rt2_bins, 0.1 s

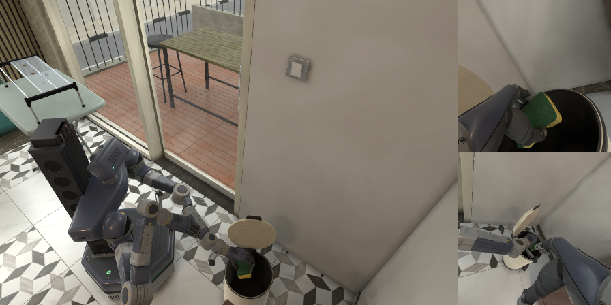R 358 -235 654, 0 0 -100, 100 0 0, 96, tips 15 -12 123, 21 106 124, 4 106 125, -13 107 122, -28 104 102. L 640 -300 373, 39 -31 -87, -86 21 -46, 45, tips 16 -14 125, 21 -75 126, 4 -74 125, -13 -70 122, -28 -71 109. Camera 458 -902 1702, 10 74 -66, 99 -12 2

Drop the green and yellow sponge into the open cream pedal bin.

0 128 128 128 128 128 128 0 128 128 128 128 128 128 128 128 128 128 128 128 128 128 128 129 129 126 128 128 128 176 128 128 128 128 128 128 128 128 128 128 128 128 128 128 128
